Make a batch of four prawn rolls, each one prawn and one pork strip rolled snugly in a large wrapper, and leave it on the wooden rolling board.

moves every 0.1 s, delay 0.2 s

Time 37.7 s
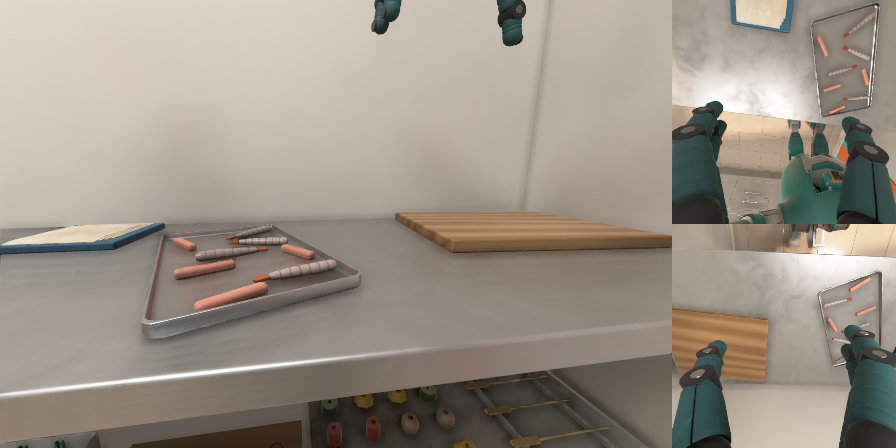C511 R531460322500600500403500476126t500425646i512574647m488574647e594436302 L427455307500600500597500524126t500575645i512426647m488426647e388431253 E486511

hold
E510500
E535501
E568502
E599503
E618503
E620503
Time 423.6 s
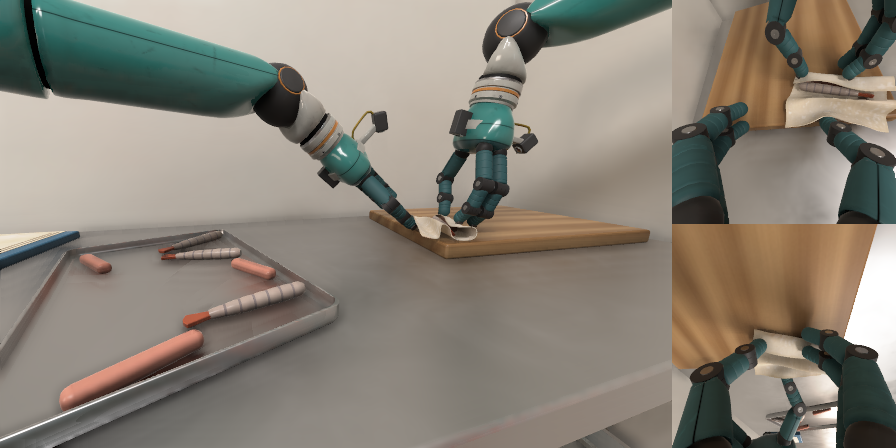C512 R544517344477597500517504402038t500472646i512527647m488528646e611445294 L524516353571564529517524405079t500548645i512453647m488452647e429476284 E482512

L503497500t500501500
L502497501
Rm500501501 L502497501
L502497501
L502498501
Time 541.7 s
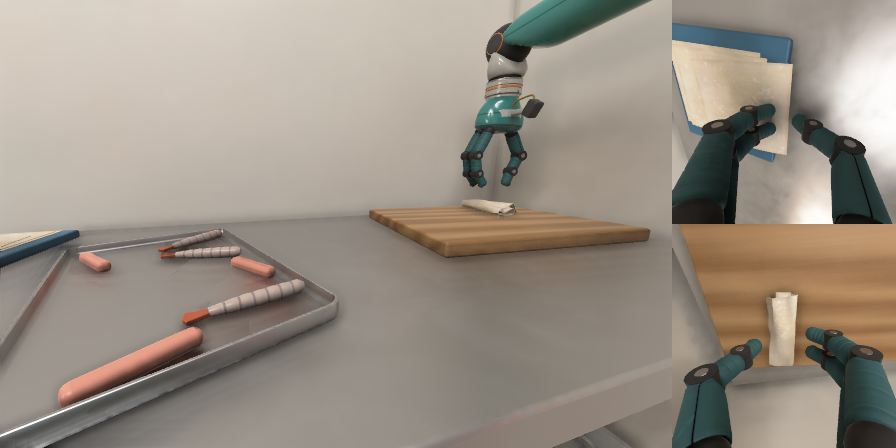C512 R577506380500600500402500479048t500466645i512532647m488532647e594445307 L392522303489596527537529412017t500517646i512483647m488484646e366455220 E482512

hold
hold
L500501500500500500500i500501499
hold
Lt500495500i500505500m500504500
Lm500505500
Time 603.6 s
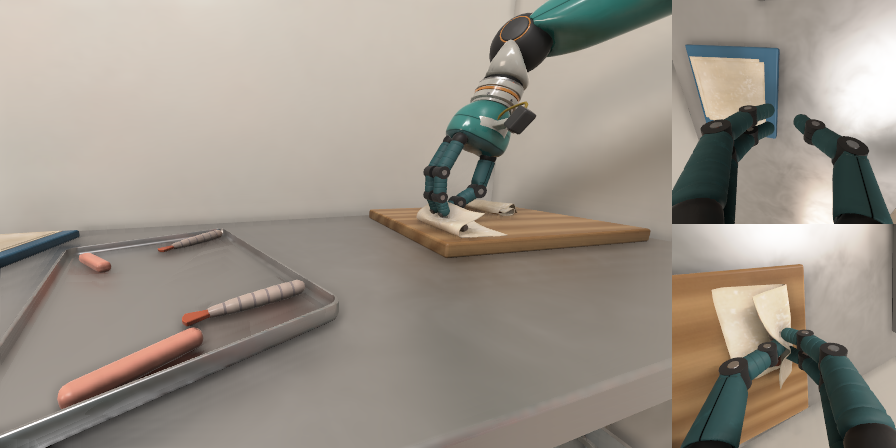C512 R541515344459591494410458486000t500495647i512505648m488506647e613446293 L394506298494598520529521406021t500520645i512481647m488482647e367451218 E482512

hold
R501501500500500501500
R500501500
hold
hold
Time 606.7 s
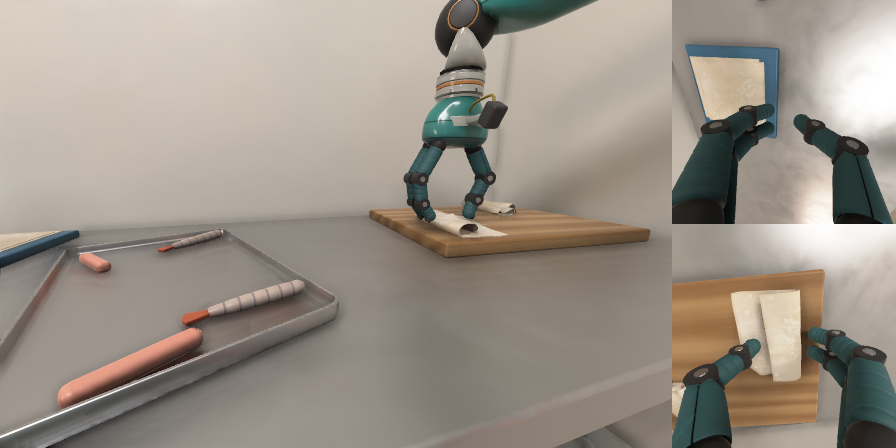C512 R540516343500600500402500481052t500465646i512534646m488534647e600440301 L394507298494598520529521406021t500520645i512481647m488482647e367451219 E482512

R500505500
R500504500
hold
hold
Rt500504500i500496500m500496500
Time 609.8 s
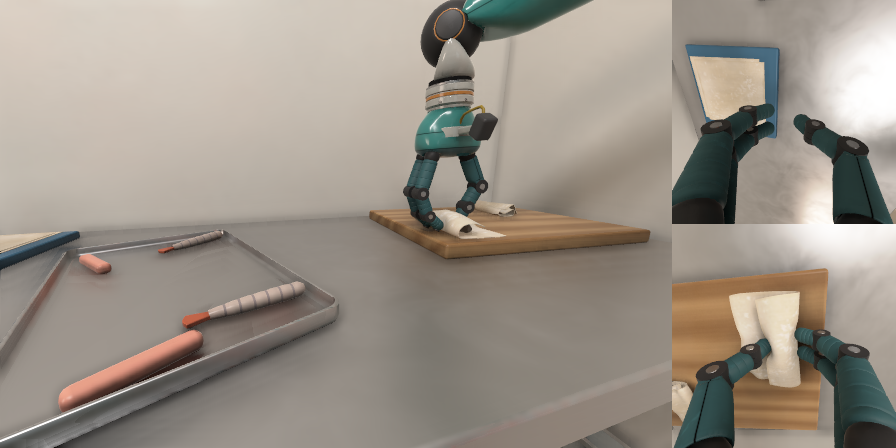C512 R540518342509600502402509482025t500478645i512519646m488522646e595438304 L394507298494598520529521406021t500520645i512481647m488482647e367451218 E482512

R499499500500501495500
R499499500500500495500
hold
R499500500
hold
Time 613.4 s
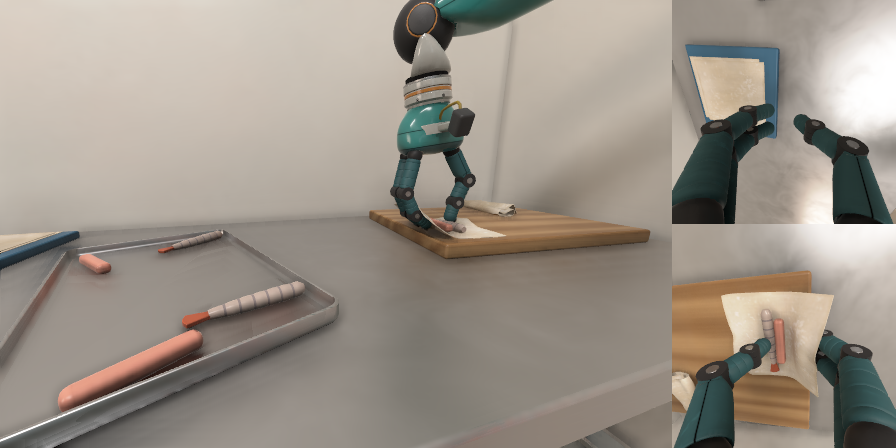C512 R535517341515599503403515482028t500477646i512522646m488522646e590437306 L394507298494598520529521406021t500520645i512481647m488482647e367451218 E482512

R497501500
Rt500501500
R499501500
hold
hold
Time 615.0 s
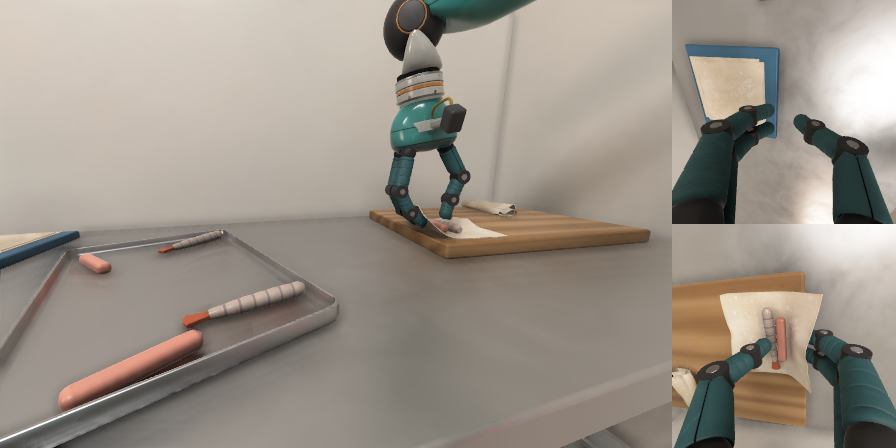C512 R534516341518598504403519482027t500477646i512522646m488522646e587436307 L394507298494598520529521406021t500520645i512481647m488482647e367451218 E482512

R500500500500500499500t500506499i500496500m500496500
R498499500500501497500
R496498500501501495500t500505500i500496500m500496500
R495497500501501495500t500504500i500496500m500495500
R494497501501500495500i500496500
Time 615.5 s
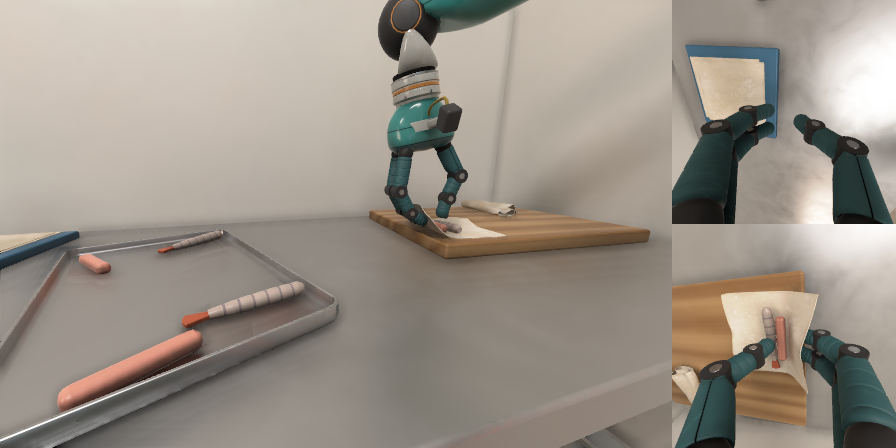C512 R533516341522597504404523483019t500483645i512519646m488518646e584436308 L394507298494598520529521406021t500520645i512481647m488482647e367451218 E482512

R494497501501500495500t500502499i500498499m500498499
R493498500501500495500t500501500i500498500m500498500
R493498500501500495500t500502500m500498500
R494499500500500496500t500505498i500497499m500497499e485495502
R496500500500500498500t500499500i500499500m500499500
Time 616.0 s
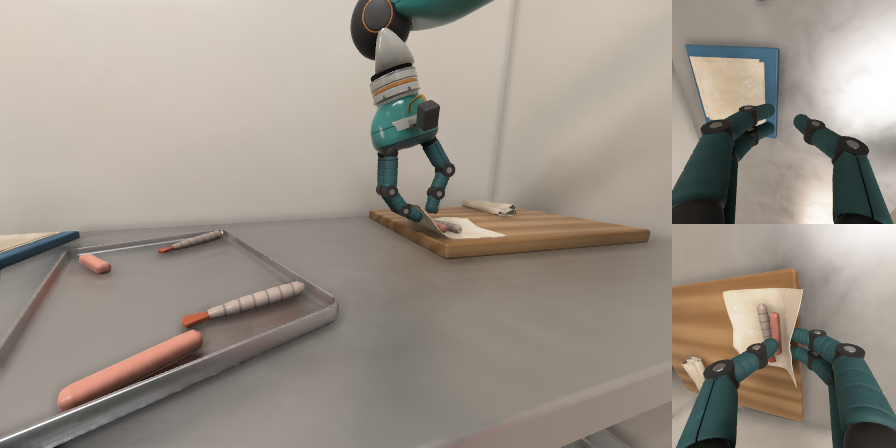C512 R530514341532595506407532483012t500485645i512515646m488514646e576434310 L394507298494598520529521406021t500520645i512481647m488482647e367451218 E482512

R499500500t500498501
Rm500501501
hold
hold
R501502500t500503500i500499501m500498500
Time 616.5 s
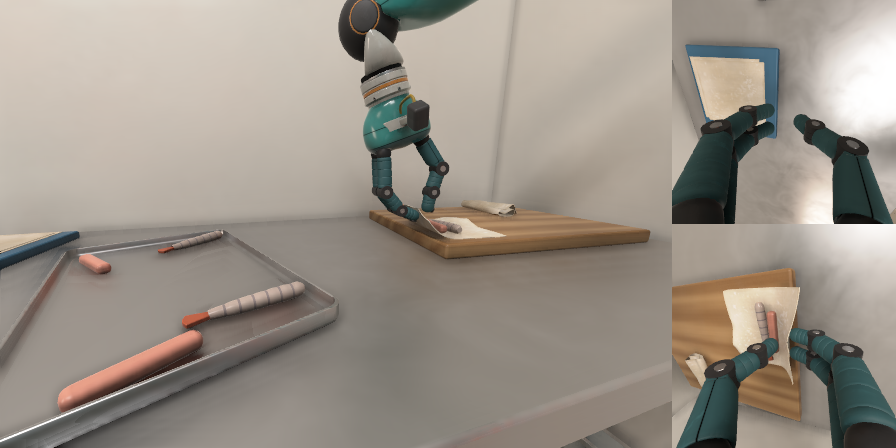C512 R529514341533594506407534484012t500485646i512514646m488514647e574433310 L394507298494598520529521406021t500520645i512481647m488482647e367451218 E482512

R502503500t500505500i500496501m500495500
Rt500505500i500496500m500495500
Rt500505500i500494500m500495500
Rt500505500i500494500m500495500
Rt500505500i500495500m500495500
Rt500505500i500494500m500495500
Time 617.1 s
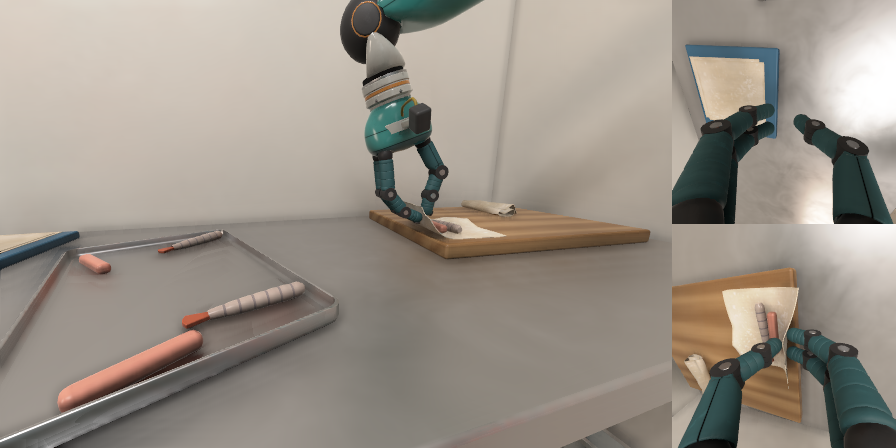C512 R529515341533594506407534483002t500491646i512510647m488509647e574434310 L394507298494598520529521406021t500520645i512481647m488482647e367451218 E482512

Rt500506500i500494500m500494500
Ri500494499m500493499
Rt500506497i500495498m500494498
Rt500510495i500492496m500491496
hold
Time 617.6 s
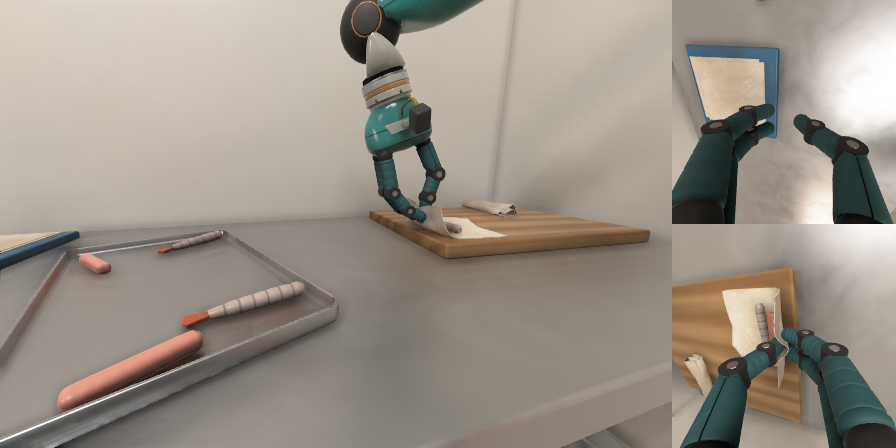C512 R529515341533594506407534483000t500493648i512505648m488506649e574434310 L394507298494598520529521406021t500520645i512481647m488482647e367451218 E482512

hold
hold
hold
R502500500500500502500
R503499500499500505500
R505498500498500508500
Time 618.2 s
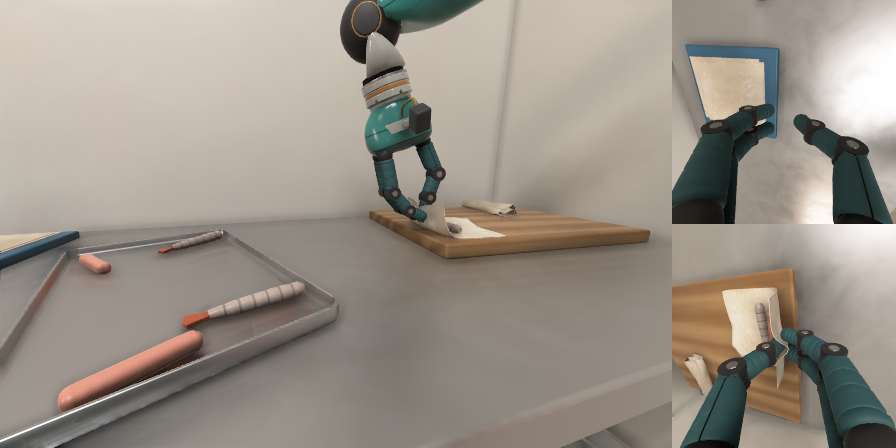C512 R529515341533594506407533483000t500493647i512505648m488506648e575434310 L394507298494598520529521406021t500520645i512481647m488482647e367451218 E482512

R506499501498500510500
R506499502498500511500
R506498501498500511500
R506499501498500511500
R506500501498500511500
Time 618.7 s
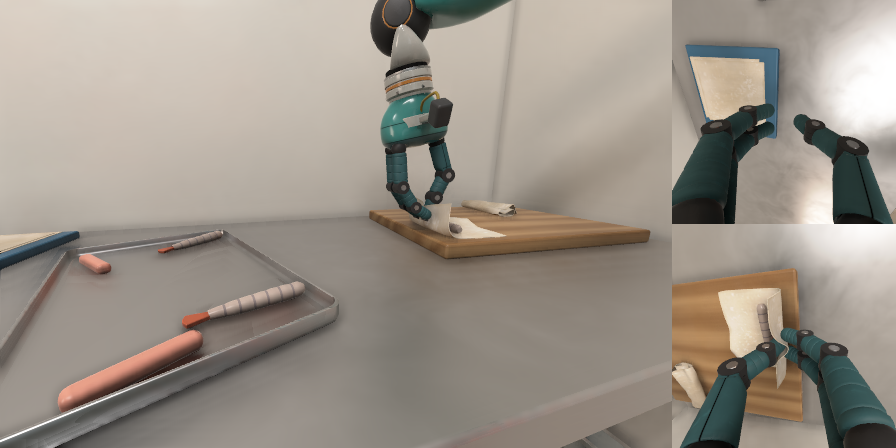C512 R531515342518598503403519483000t500493647i512505648m488506648e585435308 L394507298494598520529521406021t500520645i512481647m488482647e367451218 E482512

R506500501498500511500
R506499501498500511500
R506500501498500511500
R506501501498500511500
R506501501498500510500
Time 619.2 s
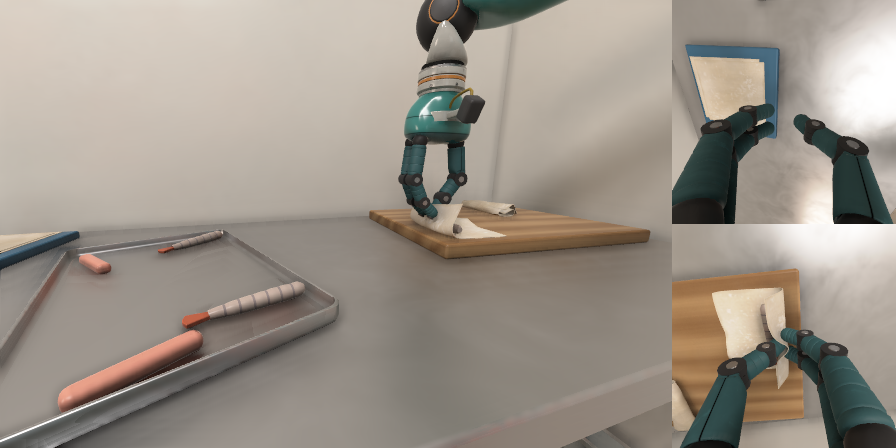C512 R534514342495600499402495482000t500493647i512505648m488506648e599440302 L394507298494598520529521406021t500520645i512481647m488482647e367451218 E482512

R506501501498500510500
R506502501498500511500
R506503501498500511500
R507503501498500511500
R506502502498500511500
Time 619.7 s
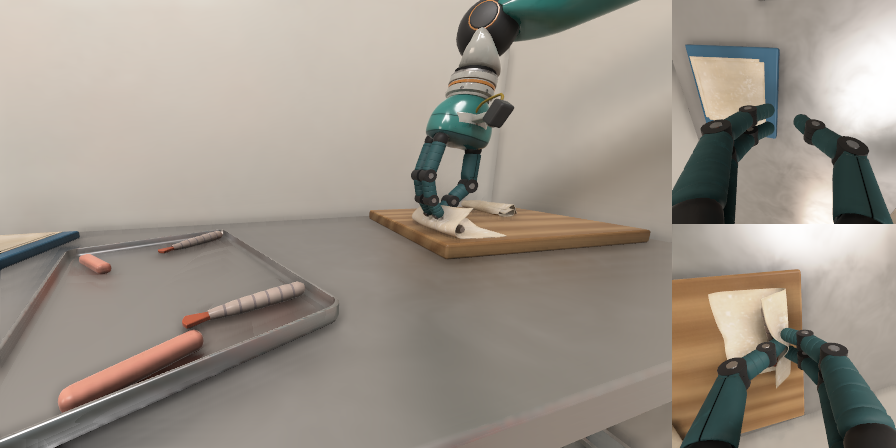C512 R537515342475597495405475483000t500493647i512505648m488506648e608444296 L394507298494598520529521406021t500520645i512481647m488482647e367451218 E482512

R505502501499500509500t500510496
R504503500499500506500
hold
hold
Ri500492497
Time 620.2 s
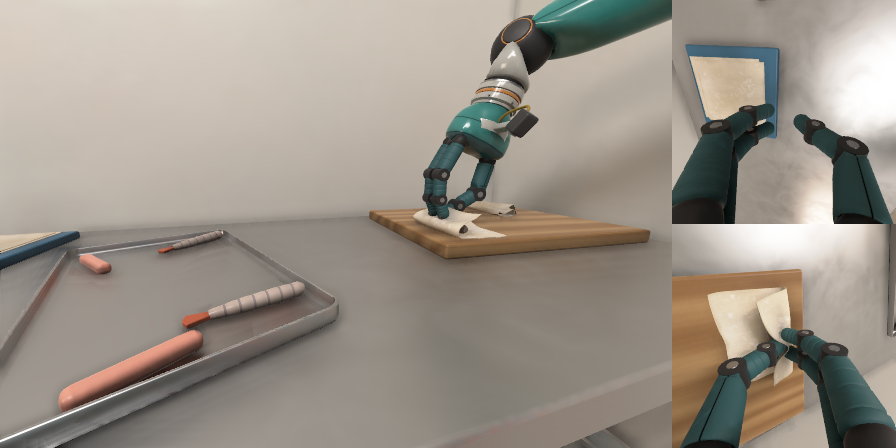C512 R539515343460591493410459484000t500494647i512505648m488506648e612447293 L394507298494598520529521406021t500520645i512481647m488482647e367451218 E482512

hold
hold
R499502500
R498502500
R498502500
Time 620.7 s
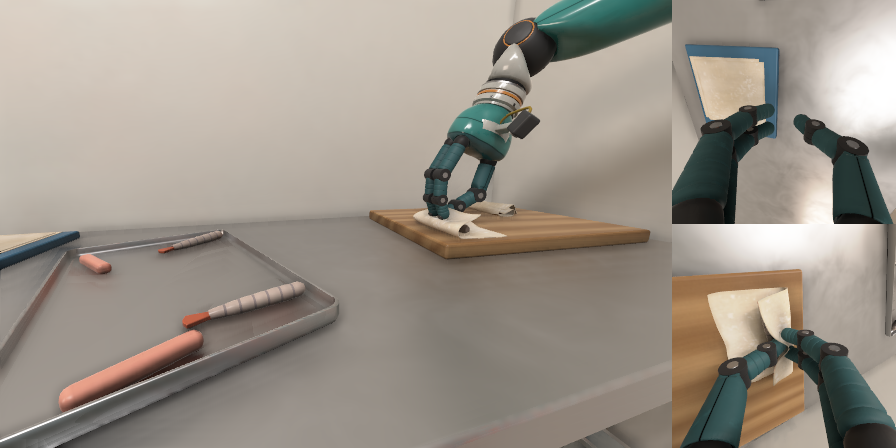C512 R539515343459591493410459484000t500494647i512505648m488506648e612447293 L394507298494598520529521406021t500520645i512481647m488482647e367451218 E482512

R498502499
R498502499
R498502499
hold
R499501499
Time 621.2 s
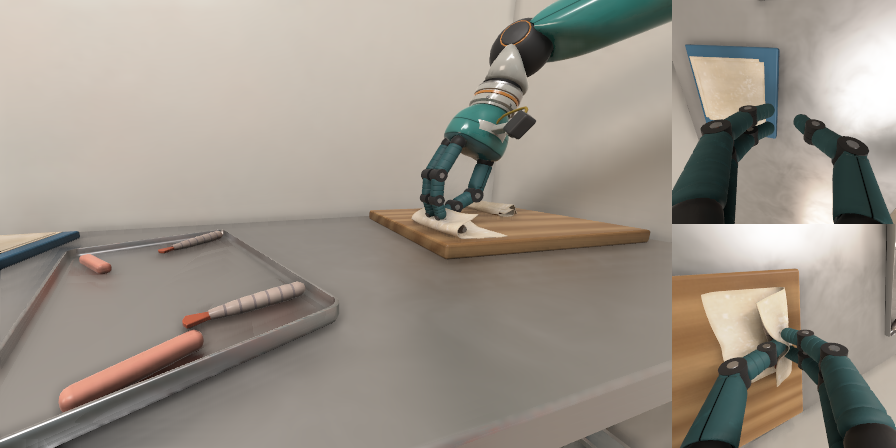C512 R538516343459591493410459484000t500494647i512505648m488506648e612447294 L394507298494598520529521406021t500520645i512481647m488482647e367451218 E482512

hold
hold
hold
hold
R500500499
R501499499500500498500
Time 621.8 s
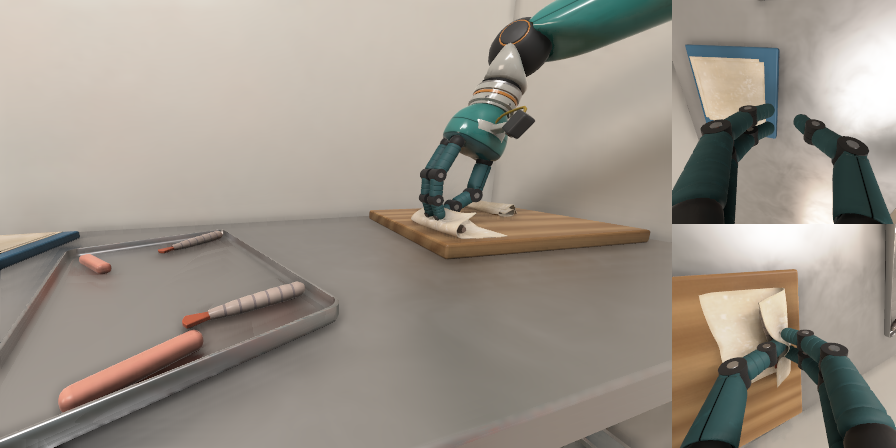C512 R538516343460591493410459484000t500494647i512505648m488506648e612447294 L394507298494598520529521406021t500520645i512481647m488482647e367451218 E482512

R500498500e497495501
R499498500500500498500
R500498500501500497500
R502499500501500497500
R503499500500500498500
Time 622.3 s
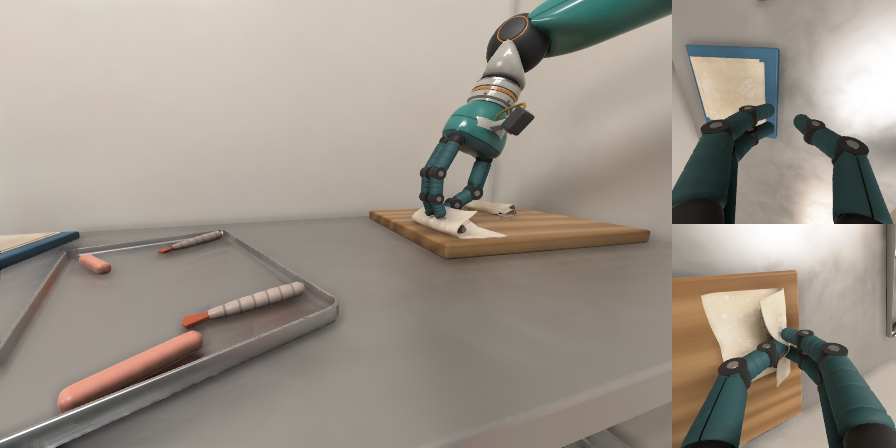C512 R538515342462592493409462484000t500494647i512505648m488506648e611445294 L394507298494598520529521407021t500520645i512481647m488482647e367451218 E482512

R503500500
R503500501500500499500
hold
R501499500500500499500
hold
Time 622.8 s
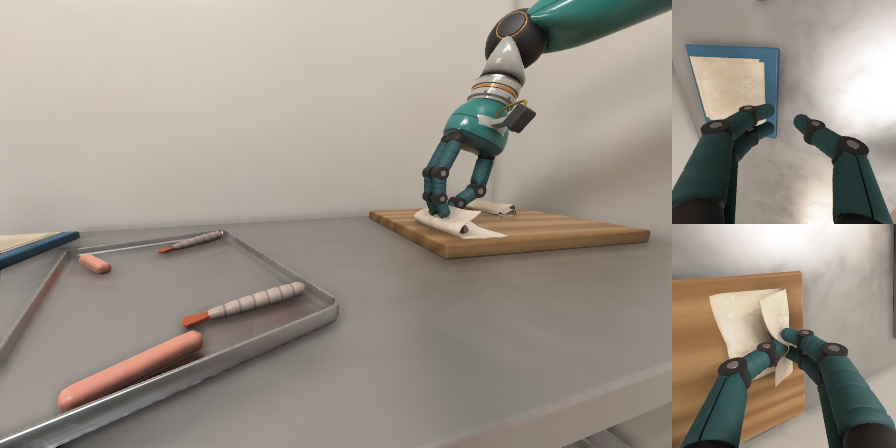C512 R540515343465594494408465484000t500494647i512505648m488506648e611445294 L394507298494598520529521406021t500520645i512481647m488482647e367451218 E482512

R500500500
hold
hold
R501501501501500498500t500505497i500497498m500495497
R503501501501500496500t500496498i500504498m500503498
R504500500501500495500t500491499i500509499m500508499
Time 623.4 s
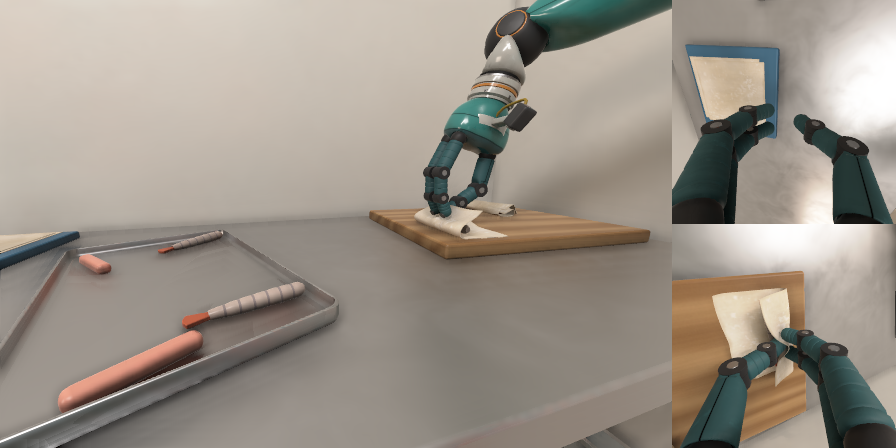C512 R540514343466594494408465484000t500494647i512505648m488506648e611445294 L394507298494598520529521406021t500520645i512481647m488482647e367451218 E482512

R504501501501500494500t500490499i500511499m500509499
R504501501501500493500
R503501501501500493500i500504500
R502501501t500499500m500501500
hold
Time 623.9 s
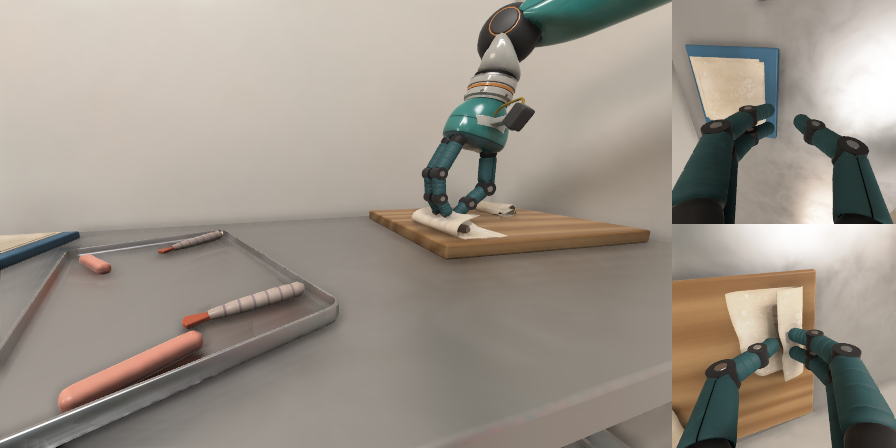C512 R542515343477597496404477483013t500484645i512515646m488514647e609444296 L394507298494598520529521406021t500520645i512481647m488482647e367451218 E482512

hold
hold
R498497499501499497500
R497494499501499494500
hold
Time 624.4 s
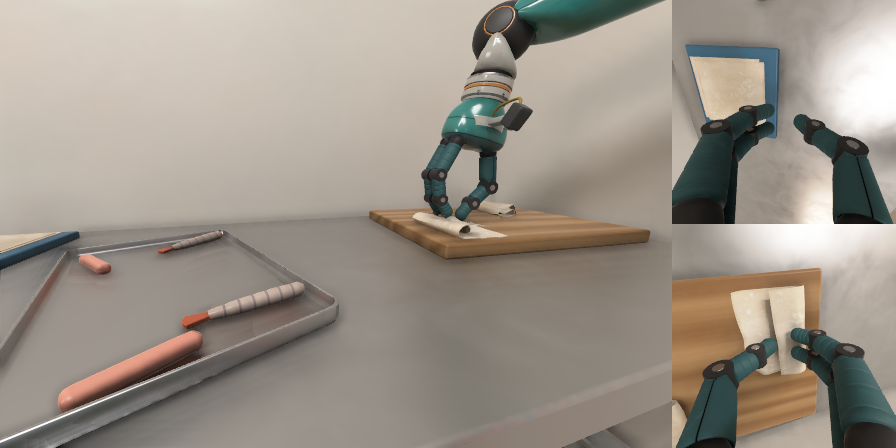C512 R543515343479598496404479483014t500484645i512515646m488515647e608444296 L394507298494598520529521406021t500520645i512481647m488482647e367451218 E482512

R499499500
hold
hold
R498497500501499495500t500495500i500504500m500505500
R495495500502498491500t500487500i500513500m500513500
R492495500502498490500t500487500i500513500m500513500
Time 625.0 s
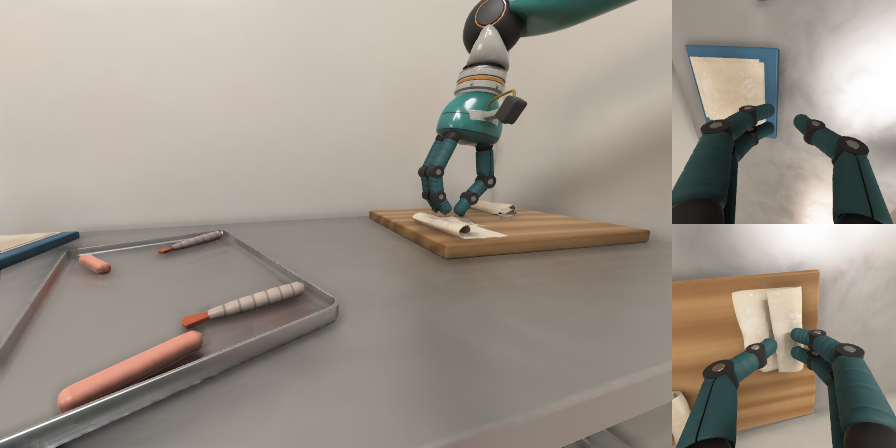C512 R542514343485599497403485482014t500484645i512515646m488515647e605442298 L394507298494598520529521406021t500520645i512481647m488482647e367451218 E482512

R493497500502499491500m500510500
R496498500502500495500
hold
hold
hold
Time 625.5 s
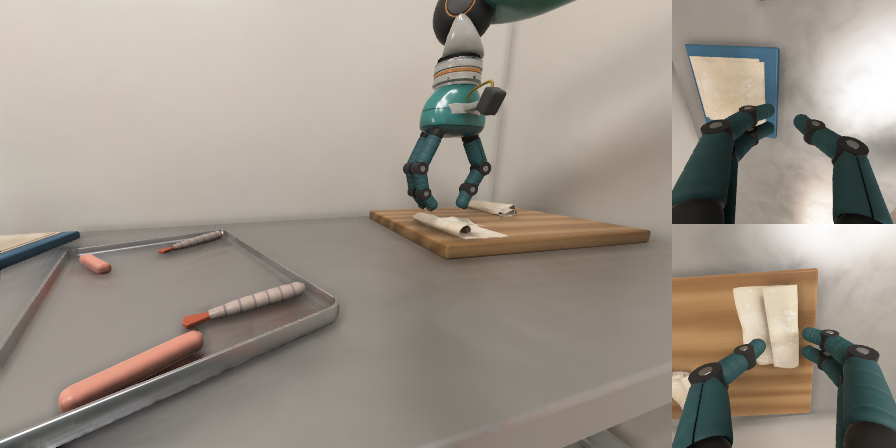C512 R539512343499600500402499479041t500470645i512528646m488528647e600440301 L394507298494598520529521406021t500520645i512481647m488482647e367451218 E482512

R500501500500511500500e497496500
R499501500499523500500
R499500500499536500500
R500500500500546500500
R501500500500550500500e499495499
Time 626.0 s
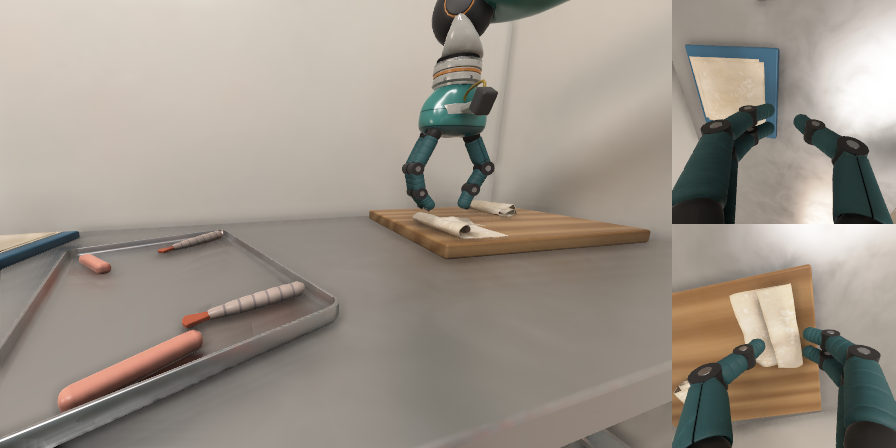C512 R539512343499600500400499504042t500470645i512529646m488529647e599438301 L394507298494598520529521406021t500520645i512481647m488482647e367451218 E482512

R501500500500551500500
R500500500500551500500
R500501499499551500500e498496499
R500500499500551500500
R500500500500552500500
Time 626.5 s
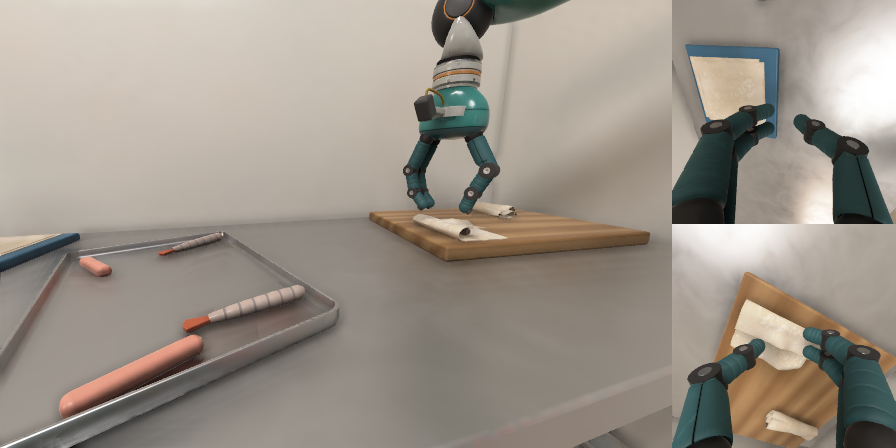C512 R539513343500600500438500578042t500470645i512529646m488529647e599438301 L394508298494598520529521406021t500520645i512481647m488482647e367451218 E482512

R500500500500552500500e498495499
R500500500500551500500
R500499500500551500500
R500500500499551500500
R500500500500551500500
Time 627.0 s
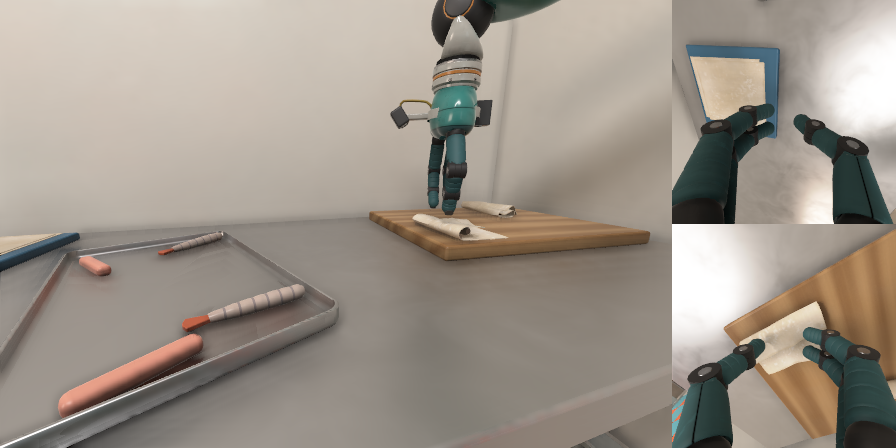C512 R539512343500600500540500592042t500470645i512529646m488529647e598435300 L394507298494598520529521406021t500520645i512481647m488482647e367451218 E482512

R500500500500549500500
R500499500500541500500
R500499500500530500500
R500500500500516500500
hold
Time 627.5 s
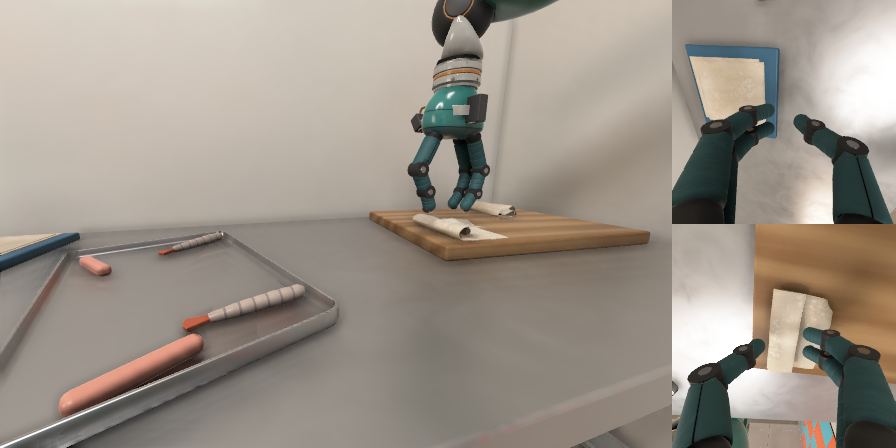C512 R539512343500600500596500529042t500470645i512529646m488529647e597434300 L394507298494598520529521406021t500520645i512481647m488482647e367451218 E482512

hold
R500502500
R500504500t500505499i500497499m500496499
R500505500500499500500t500502500i500498500m500498500
R500506500t500506499i500495499m500495499
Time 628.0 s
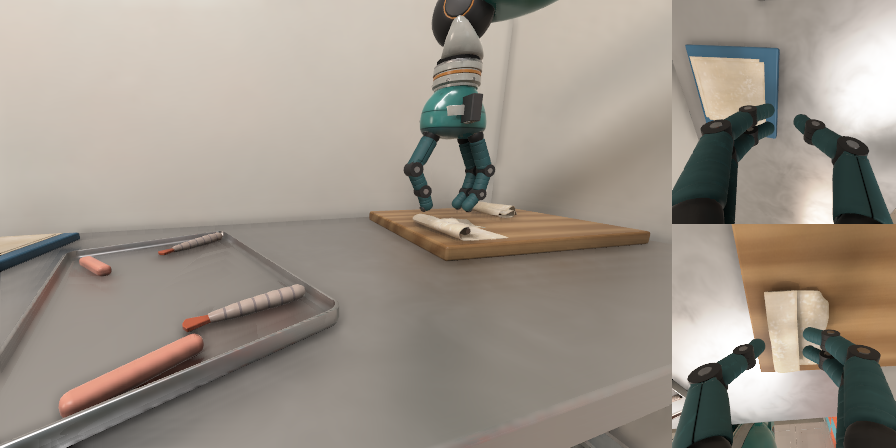C512 R539513343500600500598500521041t500470645i512529646m488529647e597435300 L394507298494598520529521406021t500520645i512481647m488482647e367451218 E482512

R500506499t500500501i500499501m500500501
R500506499
R500506499
R499505499500499500500t500499500
R499505500
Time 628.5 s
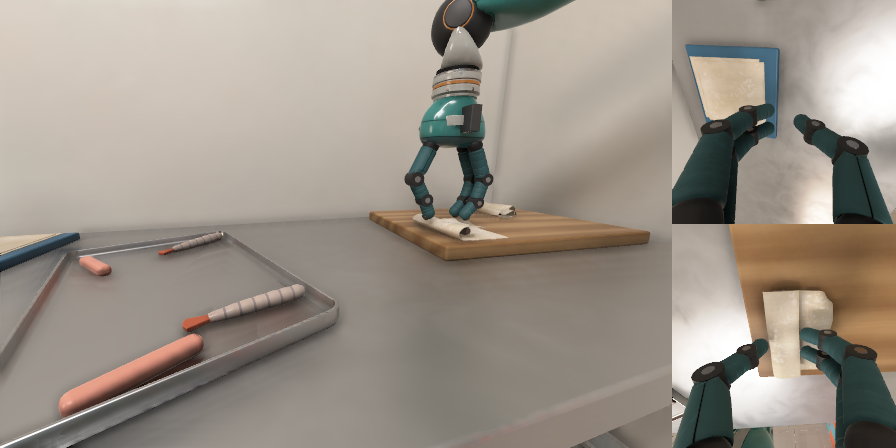C512 R539516343500600500598500521036t500473646i512526647m488527647e597436301 L394507298494598520529521406021t500520645i512481647m488482647e367451218 E482512

R500506500
R501505500
R501503499
hold
hold
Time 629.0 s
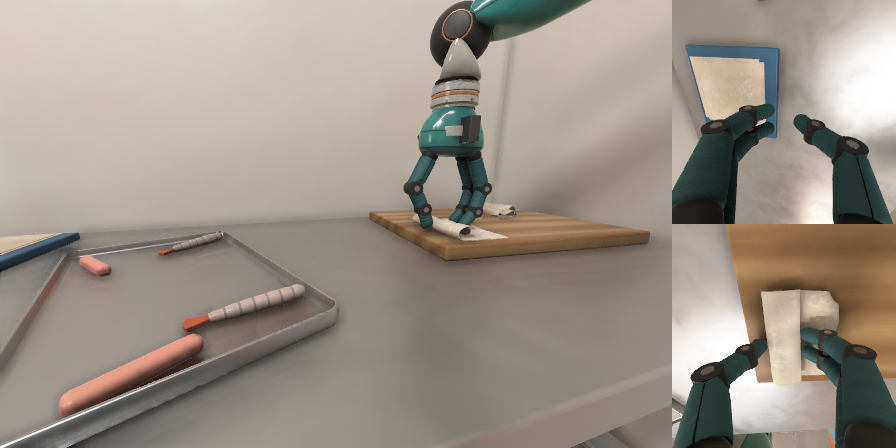C512 R539519343500600500598500522037t500472646i512526647m488527647e597436301 L394507298494598520529521406021t500520645i512481647m488482647e367451218 E482512

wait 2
R500499501
R500497501500500499500
R500495500
R500495500500500499500
R500496500501500499500
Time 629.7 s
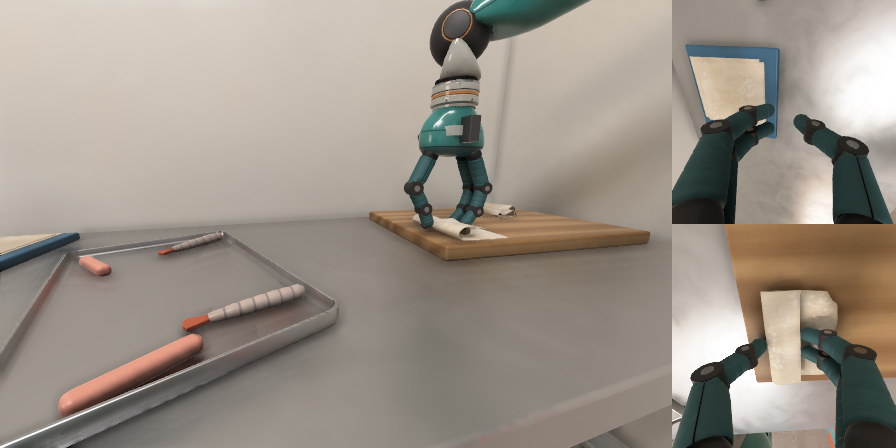C512 R539518343500600500597500522037t500472646i512526647m488527647e597436301 L394507298494598520529521406021t500520645i512481647m488482647e367451218 E482512

R499496500501500499500
R499496500500500499500
R498497500500500499500
R497499499500500499500
R498501499
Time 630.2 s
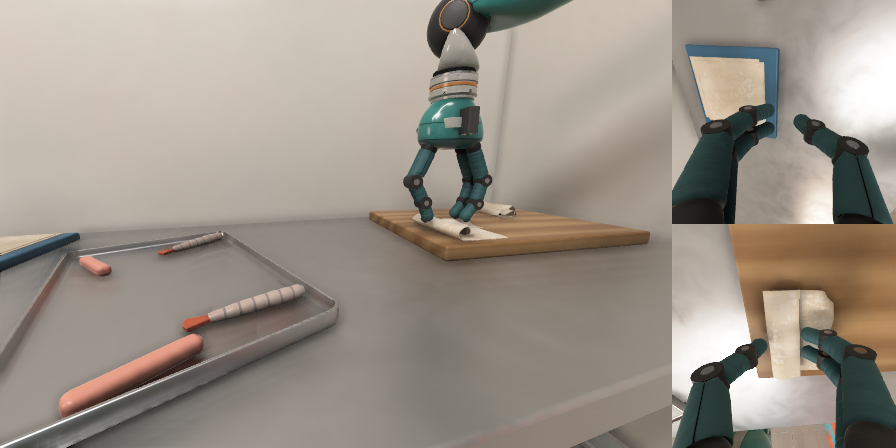C512 R539516343502600501597498522037t500472646i512526647m488527647e596435301 L394507298494598520529521406021t500520645i512481647m488482647e367451218 E482512

R498503499
R499505499
R499505500
R500504500
R500504500
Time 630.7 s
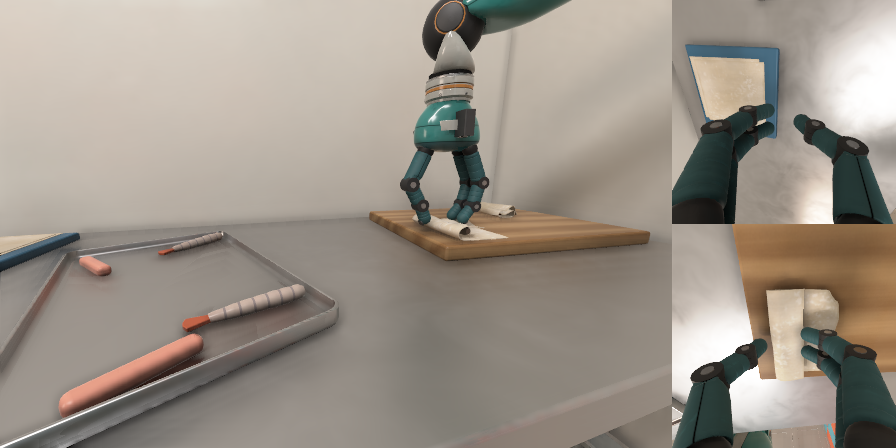C512 R538517342503600501597497522037t500472646i512526647m488527647e595435302 L394507298494598520529521406021t500520645i512481647m488482647e367451218 E482512

R500504500
R500503500
hold
hold
hold
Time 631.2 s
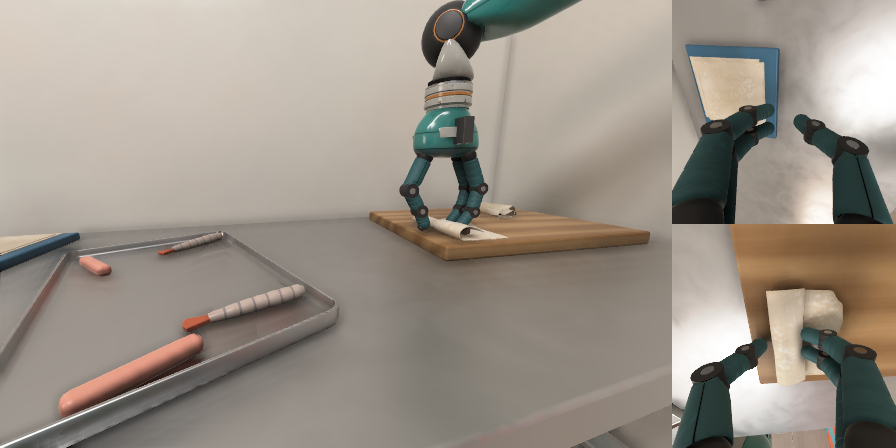C512 R538519342503600501597497522037t500472646i512526647m488527647e595436302 L394507298494598520529521406021t500520645i512481647m488482647e367451218 E482512

Rt500503500i500496500m500495500
R501501500t500505500i500494500m500494500
Rt500505500m500494500
R501501501500500501500t500505500i500495500m500495500
Rt500503499i500497499m500496499
R501500499t500503499i500497499m500496499
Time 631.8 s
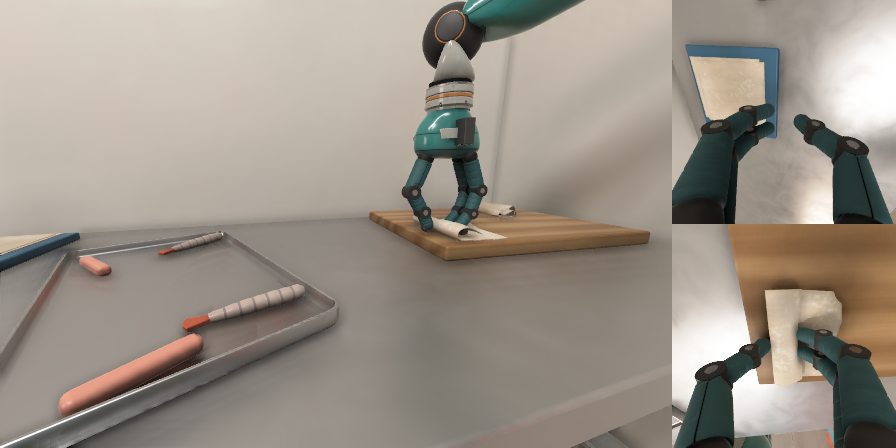C512 R538519342503600501597497522027t500477646i512521647m488522647e595436302 L394507298494598520529521406021t500520645i512481647m488482647e367451218 E482512

R501500499t500503499i500497499
R501500500500500501500
hold
hold
R500500500
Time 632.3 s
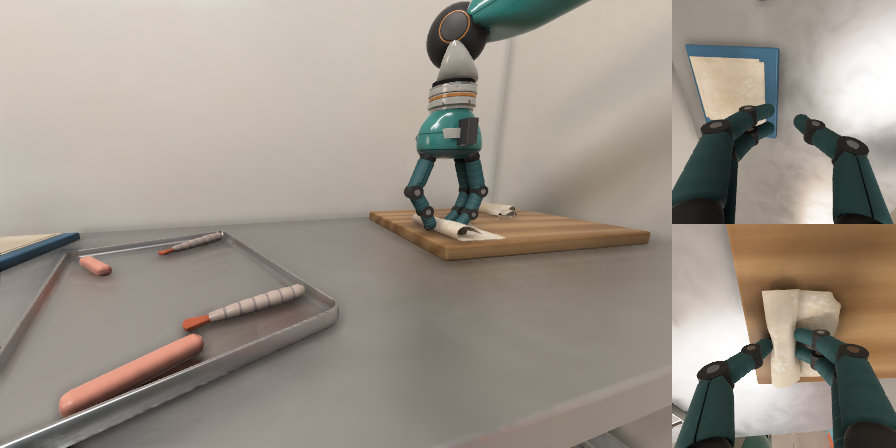C512 R539519342501600501597499522023t500479645i512519646m488519647e596436302 L394507298494598520529521406021t500520645i512481647m488482647e367451218 E482512

hold
hold
hold
hold
hold
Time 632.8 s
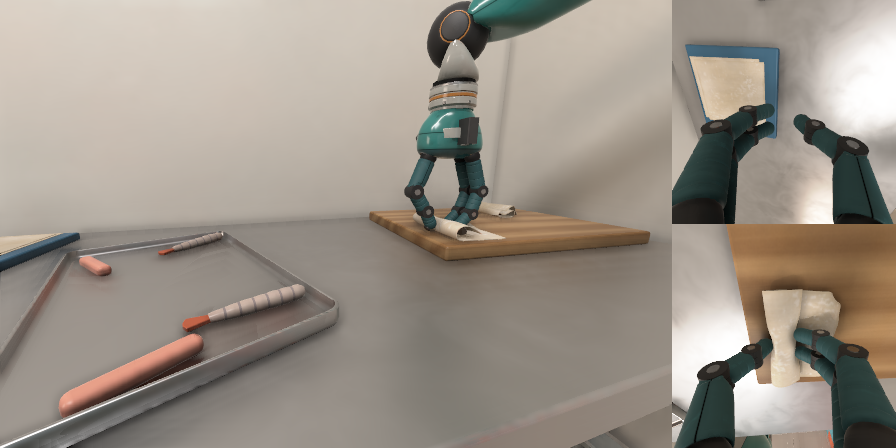C512 R539519342501600501597499522022t500479645i512519646m488519647e596436302 L394507298494598520529521406021t500520645i512481647m488482647e367451218 E482512

hold
hold
hold
hold
R500501500499493500500m500498499
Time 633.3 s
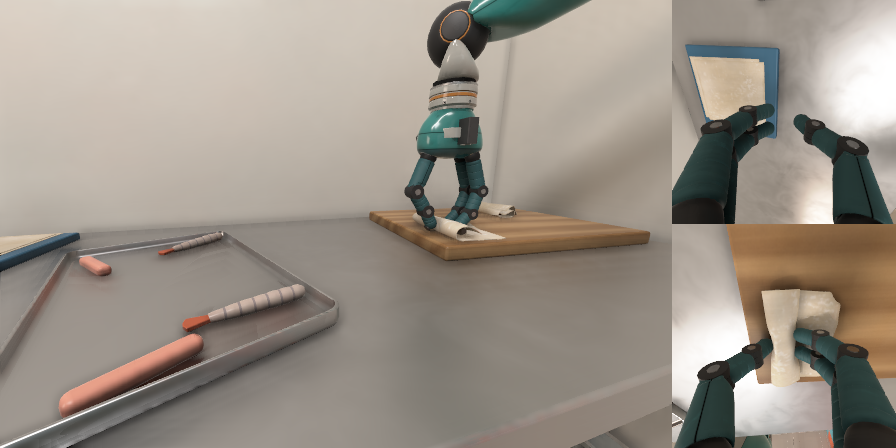C512 R539519342501600501598499522022t500480645i512518646m488519647e596436302 L394507298494598520529521406021t500520645i512481647m488482647e367451218 E482512

R500501500499485500500
R500501501500478500500
R500501500500472500500
R499501500500469500500
R499500500499468500500e499501500
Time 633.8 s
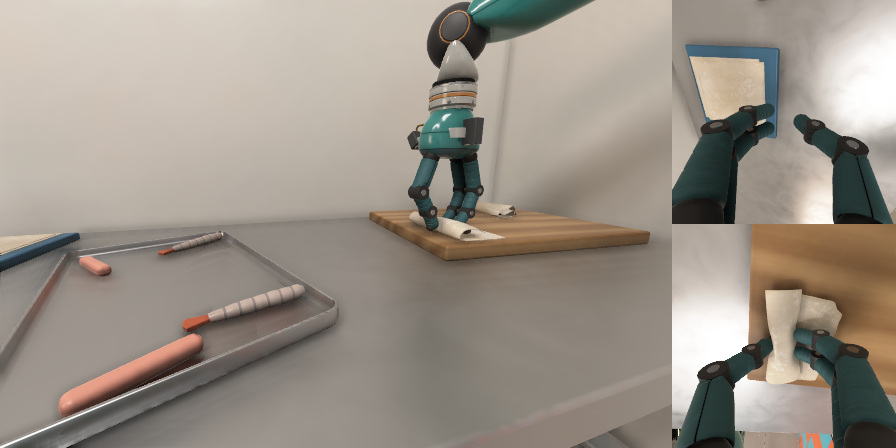C512 R539519342501600501585499552022t500480645i512518646m488519646e597438302 L394507298494598520529521406021t500520645i512481647m488482647e367451218 E482512

R500501500499468500500
R499501500500469500500
R499501500500469500500
R500501500499469499500
R500500500499468499500e499500501
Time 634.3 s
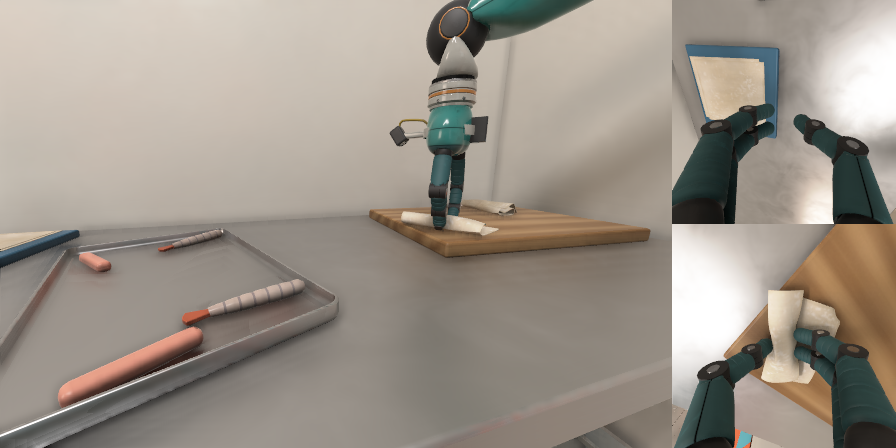C512 R538518342501600501546499589022t500480645i512519646m488519646e597438302 L394506298494598520529521406021t500520645i512481647m488482647e367451219 E482512

R499501500500468500500
R500501500500469500500
R501501500499469500500
R500501500499468500500e500500500
R500501500499468500500
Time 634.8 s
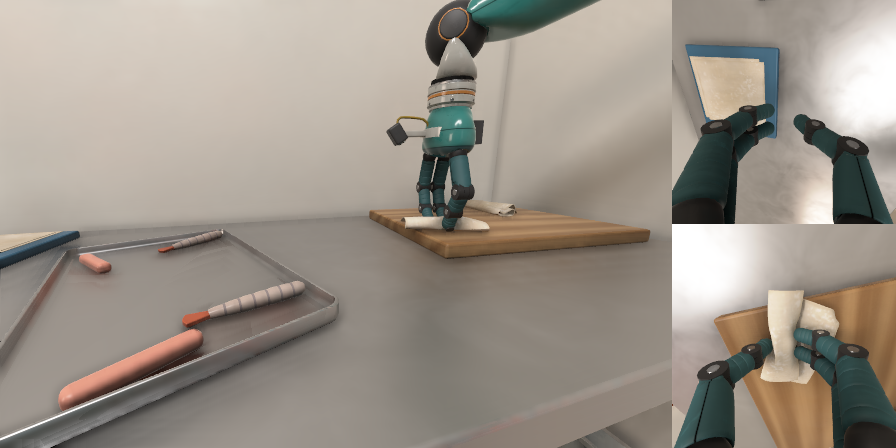C512 R538518342501600500481500598022t500479645i512519646m488519646e598440303 L394507298494598520529521406021t500520645i512481647m488482647e367451219 E482512

R499501499500469500500
R500501500500469500500
R501500500499468500500
R502501500499468499500e500500500
R501501500500468500500
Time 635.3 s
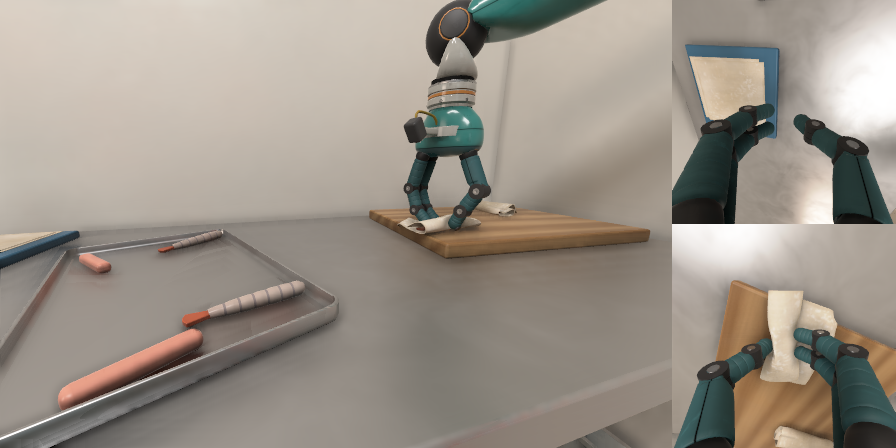C512 R538518342501600500433500574022t500479645i512519646m488519646e598440303 L394507298494598520529521406021t500520645i512481647m488482647e367451219 E482512

R500501500500468500500
R500501500500469500500
R500501500499469500500
R500501500499468499500e499500501
R499501501500470499500
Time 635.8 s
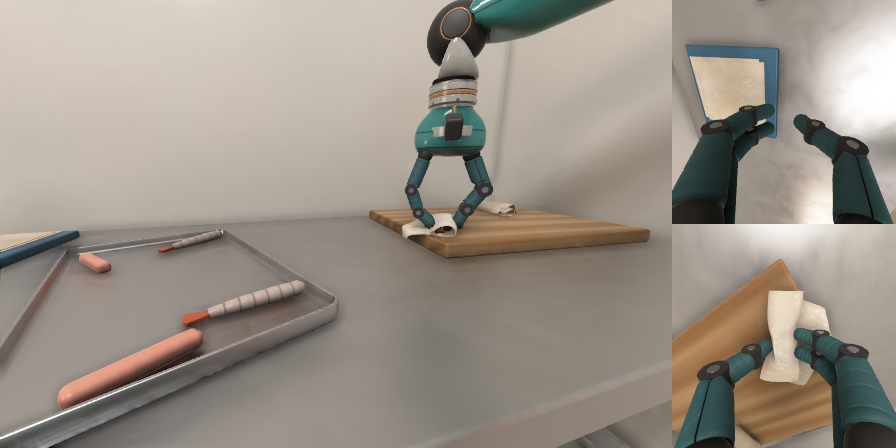C512 R539518342501600500401501516022t500479645i512519646m488519646e599442303 L394507298494598520529521406021t500520645i512481647m488482647e367451219 E482512

R499501501500475500500
R500501500499482500500
R501500500500491500500
hold
R500501500500500500500
